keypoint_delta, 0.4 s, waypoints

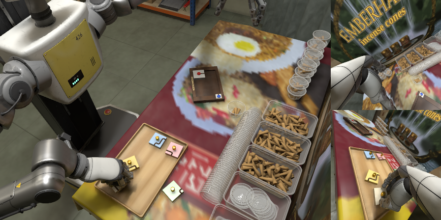R -210 717 308, 0 100 0, 99 0 11, 30, tips 15 28 134, 25 74 135, 6 74 135, -11 43 72. L 182 430 691, 0 100 0, -89 0 45, 104, tips 9 10 133, 25 -112 135, 7 -113 135, -11 -113 131. Camera 754, -6 78 62, 100 8 0

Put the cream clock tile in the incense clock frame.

R500505499499501501499500501t500500500i500500500m500500500r500500500 L500500500500500500500500500
